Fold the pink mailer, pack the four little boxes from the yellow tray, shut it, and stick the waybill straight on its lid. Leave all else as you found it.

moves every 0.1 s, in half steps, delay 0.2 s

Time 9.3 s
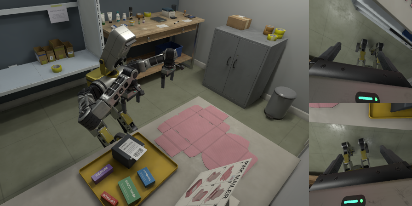C538 R476676459500600500446500416110e434654410 L530680530500600500446500416110e538658594

hold
R500498500 L500498500
R500490500e500490500 L500490500e500490500
R500480500e500480500 L500480500e500478500
R500470500e500470500 L500470500e500470500
R500464500e500464500 L500462500e500464500
R500454500e500458502 L500454500e500458498
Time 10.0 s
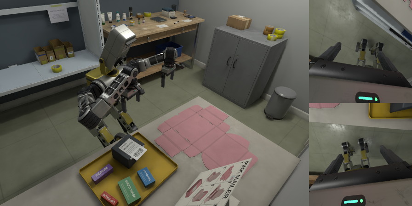C538 R476672459500600500446500416110e434650410 L530677530500600500446500416110e538653593

R500452500e502456502 L500452500e500458498
R500454500e502458500 L500456500e500458498
R500456500e500456500 L500456500e500458500
R500458500e500458500 L500458500e500458500
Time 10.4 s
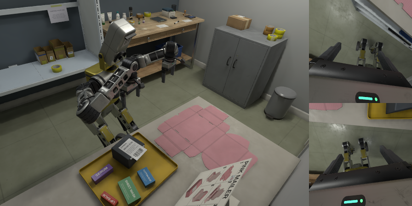C538 R476661459500600500446500416110e435640410 L530665530500600500446500416110e538644593

R500462500e500460500 L500462500e500460500
R500462500e500460500 L500462500e500460500
R500458500e500458500 L500458500e500458500
R500456500e500456500 L500456500e500456500
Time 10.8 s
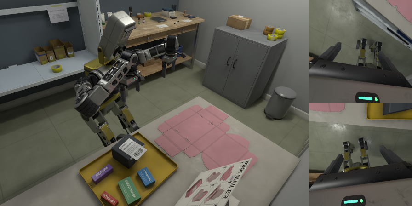C538 R476652459500600500446500416110e435631410 L530657530500600500446500416110e538635593

R500456500e500456500 L500456500e500456500
R500460500e500458500 L500460500e500458500
R500458500e500458500 L500458500e500458500
R500458500e500458500 L500458500e500458500
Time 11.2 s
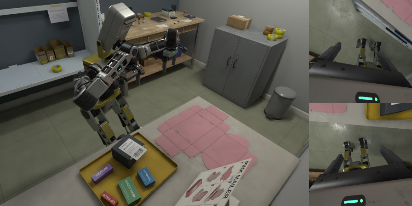C538 R476643459500600500446500416110e435622410 L530647530500600500446500416110e538626593

R500458500e500458500 L500458500e500458500
R500458500e500458500 L500458500e500458500
R500460500e500458500 L500460500e500458500
R500460500e500458500 L500460500e500458500
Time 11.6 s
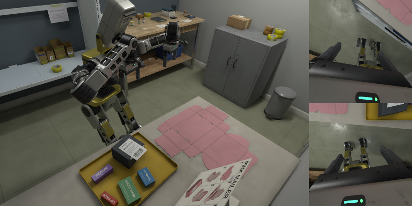C538 R476633459500600500446500416110e435612410 L530638530500600500446500416110e538616593

R500456500e500458500 L500458500e500458500
R500458500e500458500 L500458500e500458500
R500458500e500458500 L500456500e500458500
R500460500e500460500 L500460500e500458500
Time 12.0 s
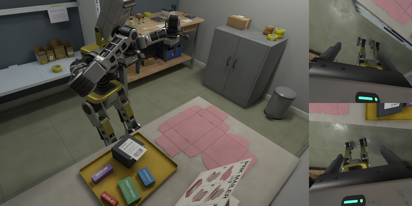C538 R476625459500600500446500416110e435603410 L530630530500600500446500416110e538607593

R500466500e498462498 L500466500e500462502
R500476500e498468498 L500476500e500468504
R500486500e498482498 L500486500e500480502
L500494500
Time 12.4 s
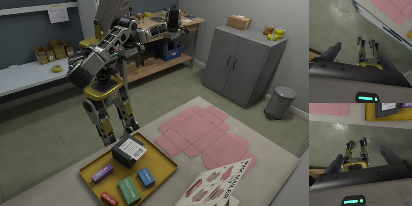C538 R476617459500600500446500416110e434595410 L530621530500600500446500416110e538599593

hold
hold
hold
hold
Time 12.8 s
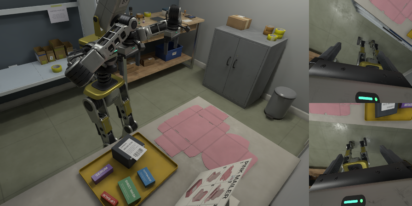C538 R476616459500600500446500416110e434594410 L530621530500600500446500416110e538598594

B500500501
B500500506
B500500515
B499500525
L500500502 B499500534
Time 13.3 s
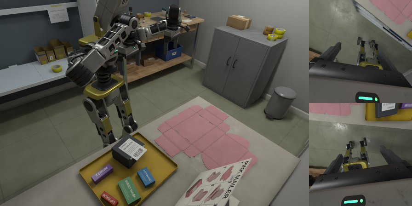C538 R478616460500600500449500414110e437594410 L530621533500600500449500414110e537598596

B498500543
L500500502 B498500551
R502500502 B498500558
B498500564
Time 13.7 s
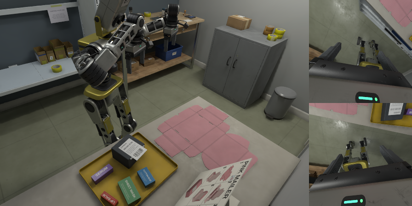C538 R485616467500600500459500409110e451594412 L528621545500600500459500409110e527598609

B498500570
B498500574
B498500577
B498499579
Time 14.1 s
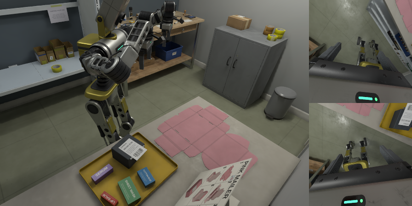C538 R498616483500600500482500402110e475594420 L521621569500600500482500402110e507598628

B497499581
B497500581
B498500579
L500500502 B498500577
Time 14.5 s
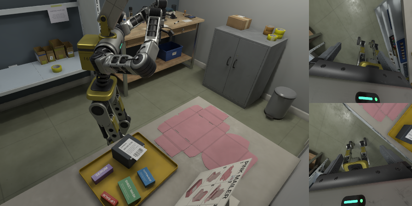C538 R505616499500600500503500400110e499594435 L510621587500600500503500400110e480598645

B498500573
B498500569
B498500563
B498500556
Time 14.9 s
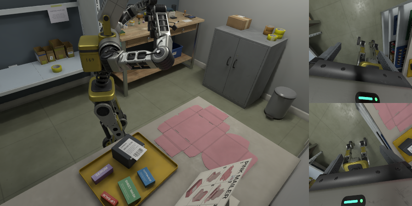C538 R510616517500600500525500403110e518594453 L494621605500600500525500403110e453598654

B498500549
B499500541
B499500532
L502500498 B499500523
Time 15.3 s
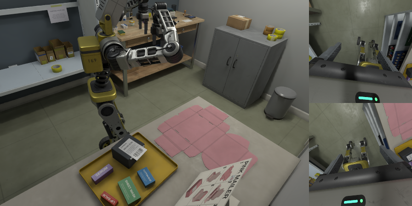C538 R510616530500600500540500408110e528594468 L481621614500600500540500408110e433598657

R500500498 B500500514
B502500505
R502500498 L502500500 B510500500
B523500499
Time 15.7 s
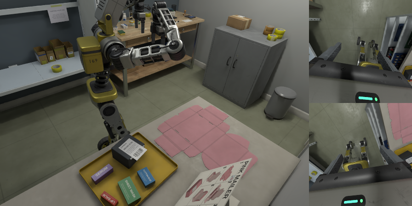C538 R510616534500600500544500410110e531594473 L477621617500600500544500410110e427598657

B537500500
B548500500
B556500500
B560500500
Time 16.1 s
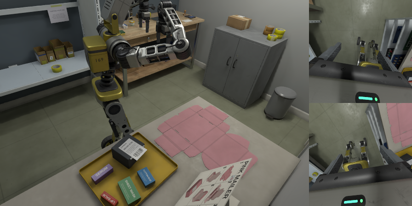C538 R526616541500600500544500410110e543594479 L493621624500600500544500410110e440598663

B559500500
B555500499
B548500499
B538500500
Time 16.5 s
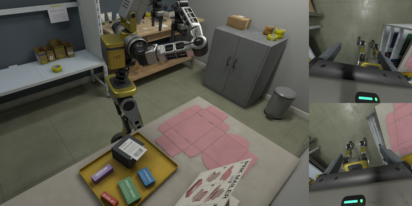C538 R546616551500600500544500410110e566594490 L514621634500600500544500410110e463598674

B525500500
hold
B501500497
B500500490
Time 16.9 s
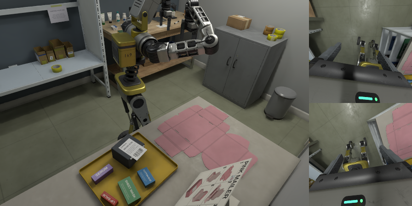C538 R557617556500600500544500410110e577594495 L525621639500600500544500410110e474598680

B502500482
B504500474
L502500500 B505500466
B506499459
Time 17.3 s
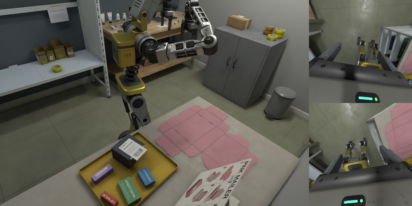C538 R557616552500600500539500408110e574594490 L529621637500600500539500408110e481598679

R500500498 L502500498 B506499452
B507500446
B508500440
B509500435
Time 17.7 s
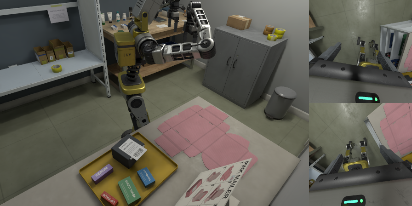C538 R559616541500600500526500403110e567594477 L543621628500600500526500403110e501598677

B509499430
R500500498 B509499426
B509499423
B510499420
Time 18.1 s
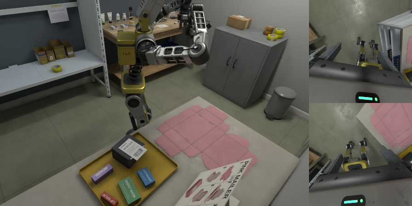C538 R558616524500600500505500400110e552594460 L561621613500600500505500400110e530598670

B511499418
B511500417
L500500498 B510500417
B510499418
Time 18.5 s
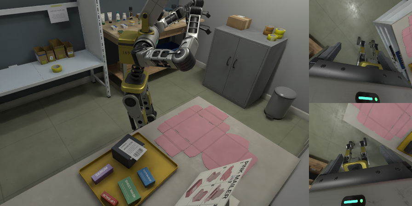C538 R551616503500600500477500403110e531594444 L579621587500600500477500403110e562598653

B510499419
B510499420
B510499423
B509499427
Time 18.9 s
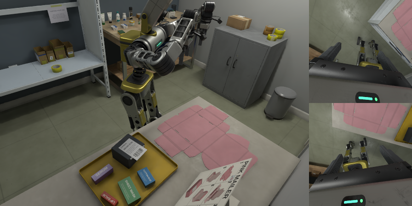C538 R540616486500600500454500411110e507594434 L588621561500600500454500411110e588598629

B509500431
B508500436
B507500441
L500500502 B507499447
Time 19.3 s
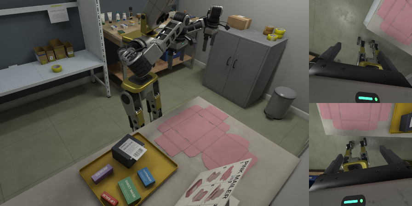C538 R529616475500600500437500422110e484594431 L591621539500600500437500422110e605598604

B506499454
B505500461
B504500468
B503500475
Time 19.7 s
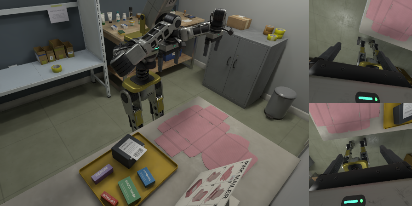C538 R520616468500600500427500432110e469594431 L590621524500600500427500432110e613598585

R502500500 B502500483
L500500502 B501500491
R502500502
hold
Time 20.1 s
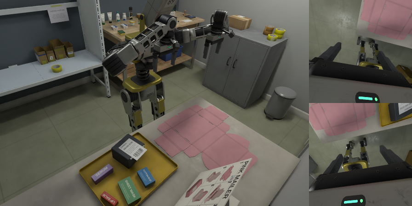C538 R517616467500600500424500435110e463594432 L589621519500600500424500435110e615598578

hold
hold
R510534472496500498488e476502498 L516534472496500496486e500498504
R522566444494500494473e456504498 L534570446492500494469e500498502
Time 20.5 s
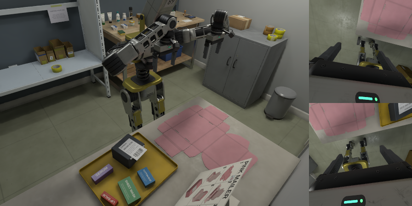C538 R518617466500600500424500435110e464594432 L589621519500600499424500435110e615598578

R528582426492500492500e454506498 L542590432490500492500e502514492
R530586424490500492485e468522496 L544596428490500492483e508530480
R530588422490500492500e480540492 L542598428488502490500e508538472
R532592420490500490486e486548490 L542598428488502490483e504534470
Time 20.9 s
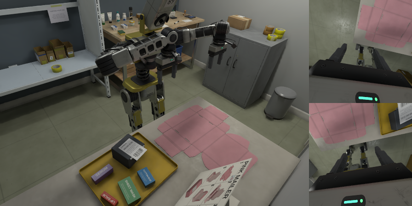C538 R524635451505600494424500435068e455597431 L598641504506600493424500435062e616601576

R532592418490500490500e490546492 L542598428488500490500e504540470
R532590420490500490485 L542596428488500490484e502542464
R534588420490502492500 L544598428486500490500e500544464
R536588420488502492486 L544598426486500490483e496540456
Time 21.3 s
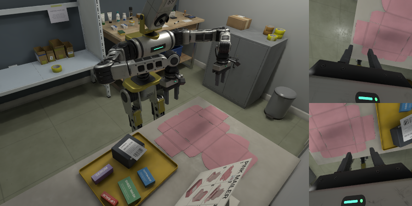C538 R531655434511599487424500435039e453607429 L608662489513598485424500435029e617609568

R536590422488500490500 L546598426488500490500
R532592422490500490485 L546594428488502490488
R534590422490500490500 L540584436488502492500
R536588424490500492490 L534572448490500494500
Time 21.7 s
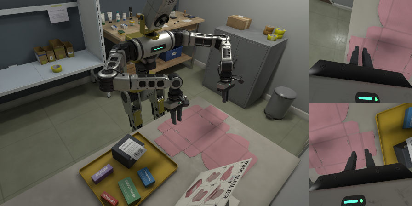C538 R538674417517596480423500436010e456616428 L618682474520595477423500436000e615618559

R530578432490500492500 L520542468494500496500
R522564446492500492500 L506514488
R512536470
R506512490
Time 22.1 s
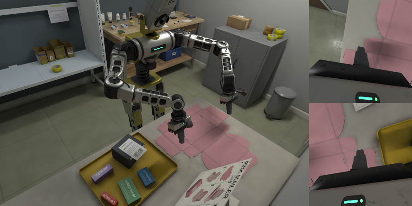C538 R543690403522594474423500436000e461624429 L621690468522594474423500436000e614624553

R504500498498500500500
hold
R500504500 L500506500
R504536504500500498500 L502538502
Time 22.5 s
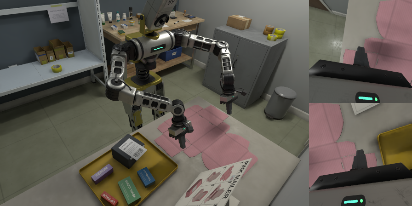C538 R544690403522594473423499436000e462625429 L621690468522594474423500436000e614624553

R506566506 L504570502
R504570506 L504574502
R502552504 L500556502
R502528510 L490530502
